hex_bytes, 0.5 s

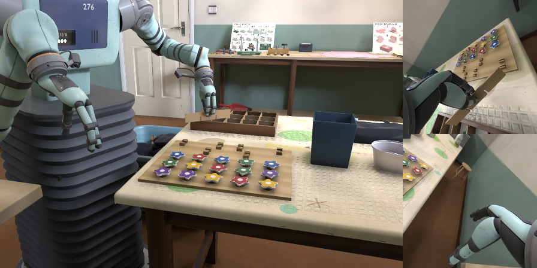R -218 193 545, 0 100 0, 77 0 -64, 81, tips 13 -10 103, 18 89 104, 3 89 105. L 20 283 1044, 2 100 -3, -40 4 91, 0, tips 13 -35 104, 18 -45 105, 4 -46 105. Base. Camera 364, 0 32 95, 100 0 0

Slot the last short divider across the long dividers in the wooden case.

800800800800800800000800800800800800800800800800693A0B7FC8177DC39DFFF800800800800800800800800800800800800
